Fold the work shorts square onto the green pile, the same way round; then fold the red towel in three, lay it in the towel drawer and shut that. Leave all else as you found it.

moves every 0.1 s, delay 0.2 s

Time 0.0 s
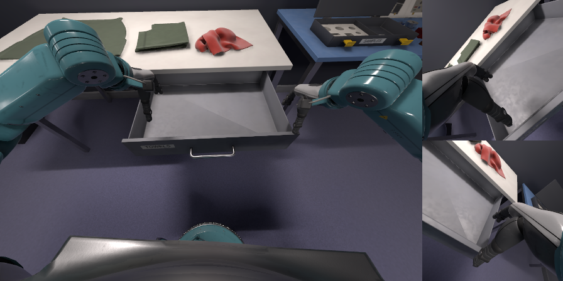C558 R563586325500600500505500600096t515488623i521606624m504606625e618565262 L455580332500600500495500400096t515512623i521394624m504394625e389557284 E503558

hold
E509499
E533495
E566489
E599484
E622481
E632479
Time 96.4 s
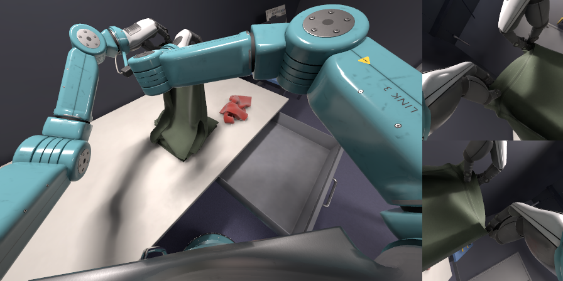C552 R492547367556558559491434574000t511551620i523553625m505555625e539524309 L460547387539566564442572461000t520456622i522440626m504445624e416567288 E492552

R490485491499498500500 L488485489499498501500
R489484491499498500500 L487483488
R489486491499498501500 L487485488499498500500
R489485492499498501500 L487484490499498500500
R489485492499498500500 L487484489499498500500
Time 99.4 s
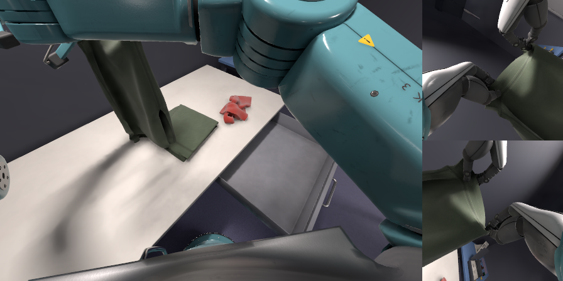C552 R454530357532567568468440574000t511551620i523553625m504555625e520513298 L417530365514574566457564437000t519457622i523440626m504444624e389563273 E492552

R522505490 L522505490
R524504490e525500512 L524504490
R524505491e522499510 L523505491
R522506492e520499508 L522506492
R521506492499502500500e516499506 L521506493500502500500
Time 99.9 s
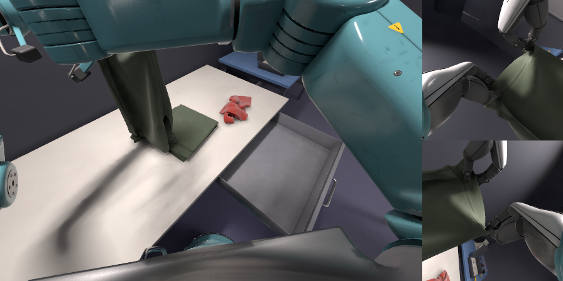C552 R465532352531567568468440574000t511551620i523553625m504555625e531512303 L428532360514574566457564437000t519457622i523440626m504444624e391567272 E492552

R521507492499503500500e514502506 L520507495
R520507494500503500500 L520507497500503500500
R520508494500503500500 L521508497500503500500
R519507495500503499500e512496502 L520508498500503500500
R518507496499503499500e511490499 L519507499
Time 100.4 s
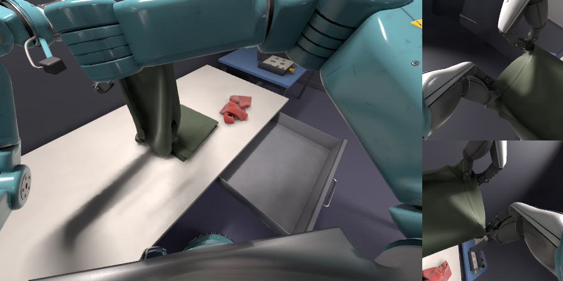C552 R474536348533567567471440575000t511551620i523553625m504555625e538512306 L438535357516574565454564438000t519457622i523440626m504444624e393570273 E492552

R514506497e508490498 L515505500500502500500
R511505498500502500500e506492498 L511505500
Re503494498
R502501499
L500499500
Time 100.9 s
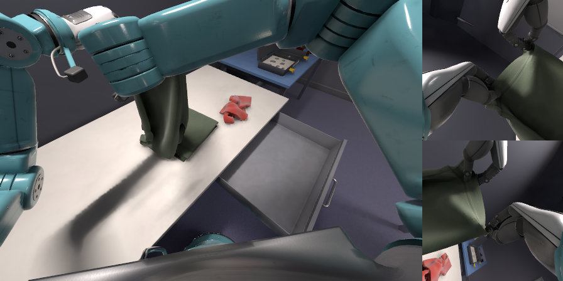C552 R482539347536567565473440576000t511551620i523553625m504555625e543509306 L446539357518574565453564440000t519457622i523440626m504444624e396573274 E492552

hold
hold
hold
hold
hold
hold
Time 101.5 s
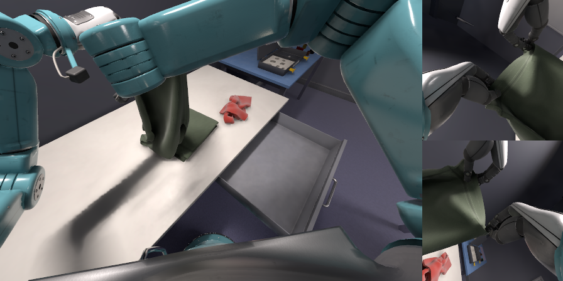C552 R482539347536567565473441576000t511551620i523553625m504555625e543508306 L446539357518574565453564440000t519457622i523440626m504444624e397572275 E492552

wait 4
L500500500
R503502500 L503502500500501500500
R507504501500501500500e505495499 L507505501
R511507502e506491497 L511508503501501500500
R514509503501502500500e508490497 L513509505
R515511503502502499500e506491497 L515510506501502499500
R515511504e504489495 L516511507502502499500
R515511505501502499500e505489495 L515512507502502499500
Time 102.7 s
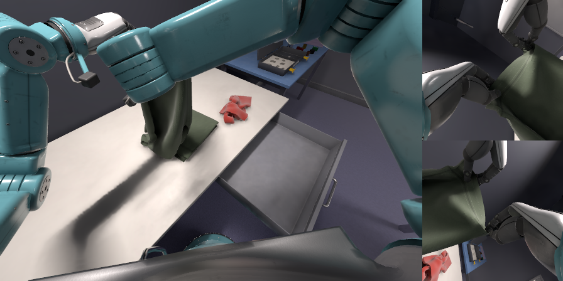C552 R487542348537566565474440576000t511551620i523553625m505555625e546505305 L451542359519573565452565441000t519457622i523440626m504444624e400575275 E492552

R514511507501502500500 L514511508502502500500
R513511508502502500500 L513511510
R512511509 L512511511501501499500
R510510510501502499500 L511511512501502499500
R509510511501502499500 L510510513502502500500
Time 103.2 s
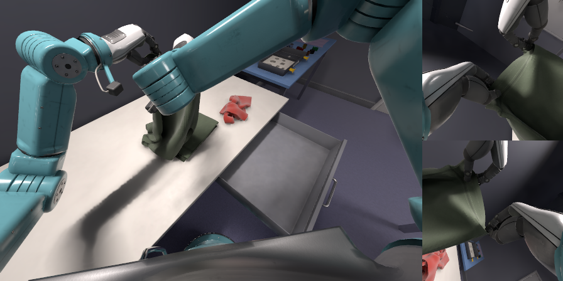C552 R494548351540564566476438574000t511551620i523553625m504555625e548504304 L459548363522572566450567444000t519456622i523440626m504444624e405579276 E492552

R508510513501502500500 L509509515502502500500
R508510514501502500500 L509510516501502500500
R508510514501503500500 L509509516501502499500
R507509514 L508509516501502499500
R507509514500502499500 L507509517501502500500
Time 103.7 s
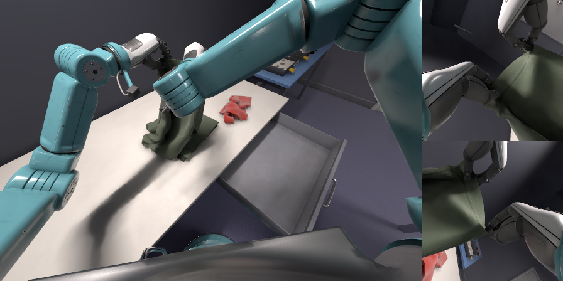C552 R499554357543562566478437574000t511551620i523553625m505555625e549507306 L464553371525570567449568448000t519456622i523440626m504444624e409579278 E492552

R507509515501502499500 L507509517501502500500
R506509515501502500500 L506509517501502500500
R505509514501502500500 L506509517501502499500
R506509514501502500500 L507509518501503499500
R505509514502502499500 L506508518502503499500
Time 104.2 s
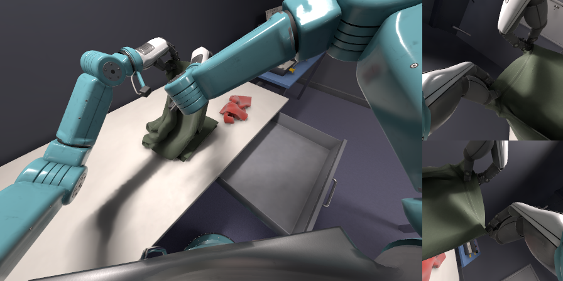C552 R502558365546561564481436574000t511551620i523553625m505555625e550511308 L468558379528569567447569451000t520456622i523440626m504444624e413578282 E492552

R505509514502503499500 L506508517502503499500
R504508514503503499500 L506509517503502499500
R504508514503503499500 L505508517503503499500
R504508514503503498500 L505508517503503499500
R503508513503503498500 L505507517503503498500
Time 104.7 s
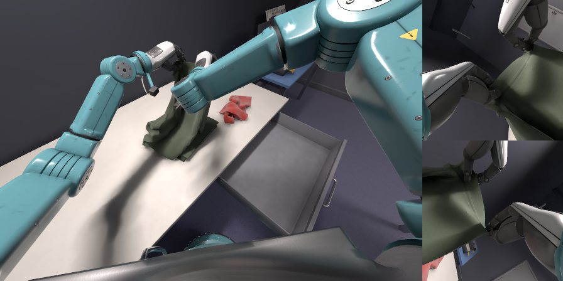C552 R505563372550558564483433573000t511551620i523553625m505555625e547516309 L472563389533566568446572456000t520456622i523440626m504444624e418574286 E492552

R502507512503503499500 L505507516503503498500
R502505509502502499500 L503506513502502499500
R502504507501502499500 L502503509502501500500
L501502505
R500501501
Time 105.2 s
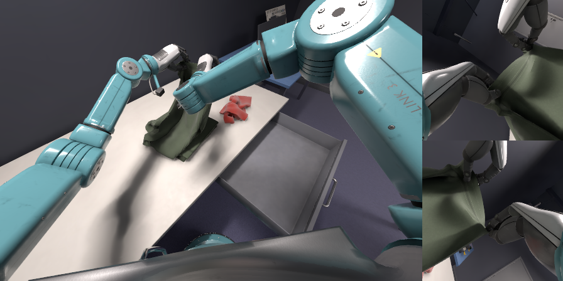C552 R506566378555554564485431571000t511551620i523553625m505555625e544521310 L474566397538562569446575462000t520456622i523440626m504444624e425571289 E492552

R500500500
hold
hold
hold
hold
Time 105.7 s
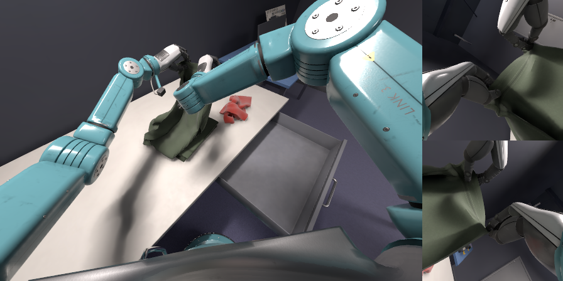C552 R506567379555554564486431571000t511551620i523553625m505555625e544521310 L474567397538562569446575462000t520456622i523440626m504444624e426571289 E492552

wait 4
R498496497 L498496497
R496492495 L496491495500501500500
R492487491499500501500 L493486492499501500500
R490483489 L491483490
R489481487499501501500 L490481488499501501500
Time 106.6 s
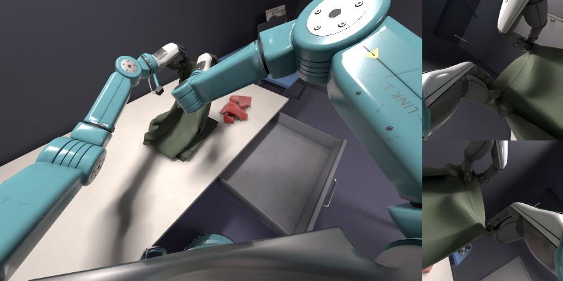C552 R505564377555554564486431571000t511551620i523553625m505555625e543519310 L473564396538562568446575462000t520456622i523440626m504444624e423571289 E492552

R489479486 L489480487498501501500
R489480486498501501500 L488479487
R488479486e498493497 L488479487499501501500
R488479485499501500500e498501500 L488479487499501501500
R489479485499501500500e499501500 L488479486498501501500
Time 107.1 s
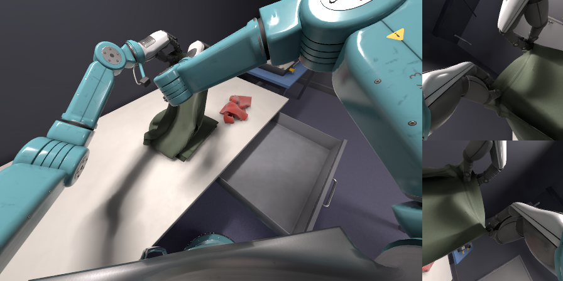C552 R499554370554557562488432573000t511551620i523553625m505555625e541513307 L467554389538564566444573461000t520456622i523440626m504444624e414569287 E492552

R489481486498501501500e496502500 L489480486
R488479486e497502500 L488478486499501500500m500507497
R488480485499501501500e493502499 L488480486499501501500
R488480485e491496496 L488480486499501501500
R488480485499501500500e492492494 L488481486498501501500
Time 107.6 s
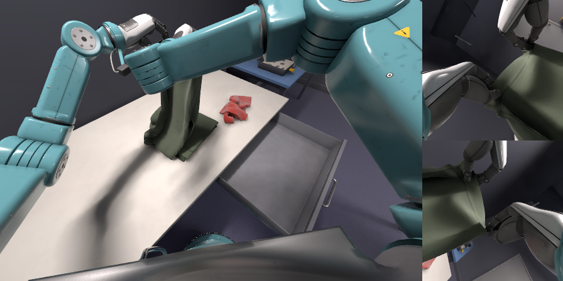C552 R492543363554559560490434574000t511551620i523553625m505555625e540514307 L461543382538566565442571460000t520456622i522440626m504445624e407565285 E492552

R489479485499501500500 L488478485
R489480484498500501500 L489479484
R489480484 L488480485499500500500
R488480484 L488480485498500501500
R488480484499500500500 L488479484
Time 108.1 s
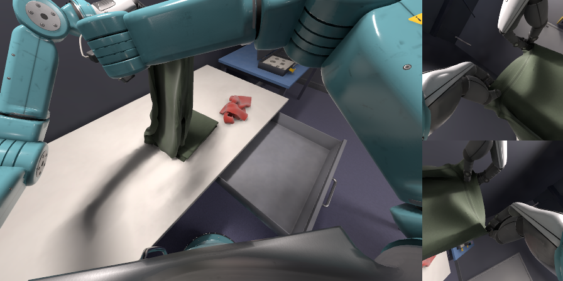C552 R486533355554561558491436576000t511551620i523553625m505555625e535509304 L455533374538568563441570459000t520456622i522440626m504445624e401561283 E492552

R488480484e490483486 L488480483
R488481483499501501500e489482484 L487481483499500500500
R488482483499501501500e488484484 L487482483498500501500
R488483483498500501500e489486485 L488482483
R489484483498500501500e491488486 L488483483498500501500
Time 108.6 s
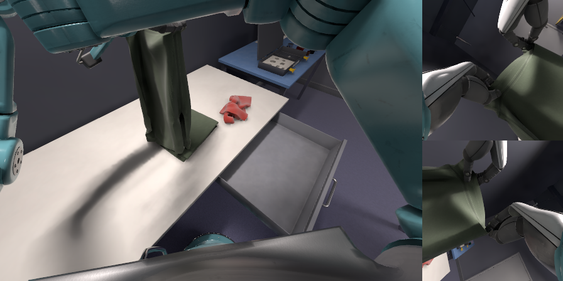C552 R480523346554563557492437577000t511551620i523553625m505555625e529502297 L448523366536570561441568457000t520456622i522440626m504445624e395555281 E492552

R490486483497500502500e491489487 L489486484497501502500
R491489486497500502500e493490488 L491489487497501502500
R493492490497500502500e495492490 L494493490497500502500
Re498495494 L496496495
hold
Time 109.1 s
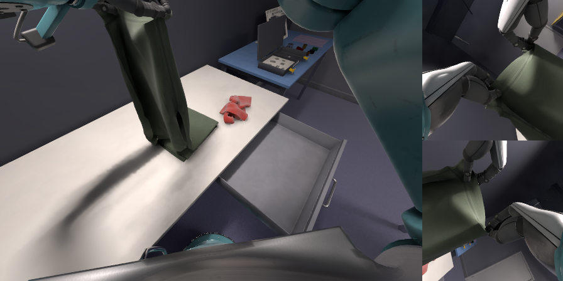C552 R475517339552567554494440580000t511551620i523553625m505555625e525496290 L443517358535574558439564454000t520457622i522440626m504445624e391550279 E492552

R500500500
R500500499
hold
hold
B497503500
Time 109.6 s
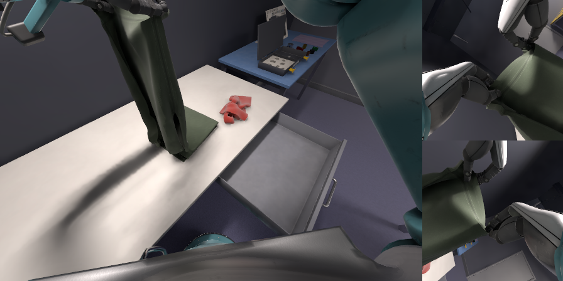C552 R474517338551567553494441580000t511551620i523553625m505555625e524496290 L443517358534574557438564454000t520457622i522440626m504445624e391550279 E492552

B491509500
B483517500
B474524500
B467531500
B462536500
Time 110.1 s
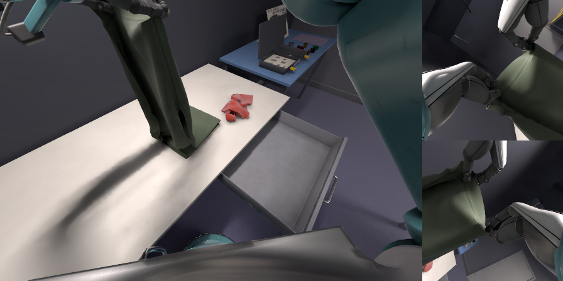C552 R474517338551567553494441581000t511551620i523553625m505555625e524496289 L443517358534575557438564454000t520457622i522440626m504445624e390550278 E492552

B457540501
B454543501
B452545500
B452546500
B454544500
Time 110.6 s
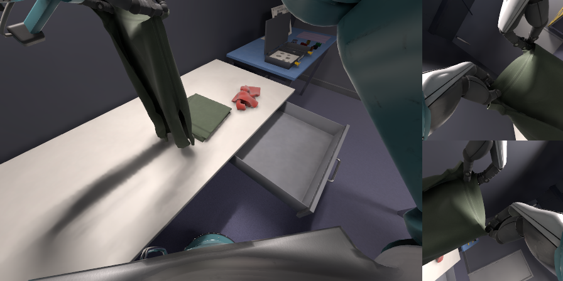C552 R474517338551567553494441580000t511551620i523553625m505555625e524496290 L443517358534574557438564454000t520457622i522440626m504445624e391550279 E492552

L500500500 B457541500
B461537500
B466532500
B473526500
B481518500
